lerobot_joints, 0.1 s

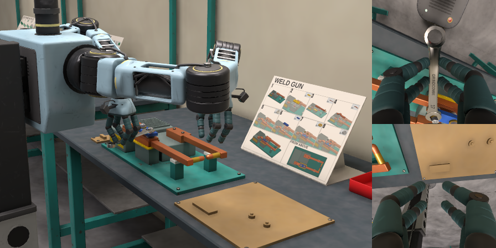R joints 85 74 -80 119 -80 101 -32, 374 -290 197, -17 4 -98, -20 -98 0, 25, tips 19 -21 131, 19 21 132, -19 20 131, -19 -20 131. L joints 99 24 -106 130 -94 75 -146, 291 27 124, 2 -2 -100, -32 95 -2, 10, tips 19 14 130, 19 -13 130, -19 -14 131, -19 13 130. Torso joints 764. Base. Camera -527 -1288 611, 61 75 -27, 78 -63 1
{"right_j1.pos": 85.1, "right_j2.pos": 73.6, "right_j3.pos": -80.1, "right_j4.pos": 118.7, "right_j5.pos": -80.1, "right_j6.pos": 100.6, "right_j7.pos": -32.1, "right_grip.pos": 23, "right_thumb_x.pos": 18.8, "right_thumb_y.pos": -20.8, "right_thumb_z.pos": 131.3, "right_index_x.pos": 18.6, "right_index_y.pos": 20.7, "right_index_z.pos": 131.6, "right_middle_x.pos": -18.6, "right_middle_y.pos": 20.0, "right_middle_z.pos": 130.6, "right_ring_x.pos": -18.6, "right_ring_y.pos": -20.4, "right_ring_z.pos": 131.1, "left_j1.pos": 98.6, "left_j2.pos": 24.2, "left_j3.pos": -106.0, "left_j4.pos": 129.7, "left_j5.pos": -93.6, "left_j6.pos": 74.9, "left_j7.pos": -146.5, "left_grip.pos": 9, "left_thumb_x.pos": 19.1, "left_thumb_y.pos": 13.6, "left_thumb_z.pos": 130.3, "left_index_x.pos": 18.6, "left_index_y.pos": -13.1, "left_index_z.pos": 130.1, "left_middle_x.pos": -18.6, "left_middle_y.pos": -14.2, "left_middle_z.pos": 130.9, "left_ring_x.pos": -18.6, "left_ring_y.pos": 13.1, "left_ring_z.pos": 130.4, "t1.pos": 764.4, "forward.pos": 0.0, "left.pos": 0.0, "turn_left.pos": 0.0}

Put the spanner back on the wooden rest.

{"right_j1.pos": 85.1, "right_j2.pos": 73.3, "right_j3.pos": -80.1, "right_j4.pos": 118.4, "right_j5.pos": -80.1, "right_j6.pos": 100.6, "right_j7.pos": -32.1, "right_grip.pos": 23, "right_thumb_x.pos": 18.8, "right_thumb_y.pos": -20.7, "right_thumb_z.pos": 131.3, "right_index_x.pos": 18.6, "right_index_y.pos": 20.7, "right_index_z.pos": 131.5, "right_middle_x.pos": -18.6, "right_middle_y.pos": 20.2, "right_middle_z.pos": 130.7, "right_ring_x.pos": -18.6, "right_ring_y.pos": -20.1, "right_ring_z.pos": 131.2, "left_j1.pos": 99.8, "left_j2.pos": 23.1, "left_j3.pos": -103.7, "left_j4.pos": 129.7, "left_j5.pos": -91.0, "left_j6.pos": 76.3, "left_j7.pos": -144.2, "left_grip.pos": 0, "left_thumb_x.pos": 19.3, "left_thumb_y.pos": -0.3, "left_thumb_z.pos": 124.6, "left_index_x.pos": 18.6, "left_index_y.pos": 15.1, "left_index_z.pos": 113.6, "left_middle_x.pos": -18.6, "left_middle_y.pos": 14.7, "left_middle_z.pos": 114.8, "left_ring_x.pos": -18.6, "left_ring_y.pos": -13.1, "left_ring_z.pos": 115.5, "t1.pos": 764.5, "forward.pos": 0.1, "left.pos": -0.1, "turn_left.pos": 0.0}
